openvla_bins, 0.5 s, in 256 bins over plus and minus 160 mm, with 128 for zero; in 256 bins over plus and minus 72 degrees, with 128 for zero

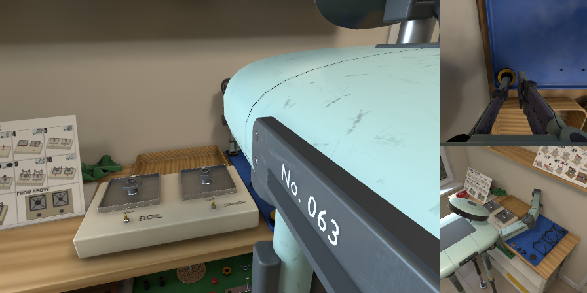R 59 -2 1006, 4 92 38, 21 37 -91, 15. Base. Camera 443, -4 -92 -39

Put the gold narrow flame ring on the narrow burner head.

128 134 130 128 128 128 32 128 128 128
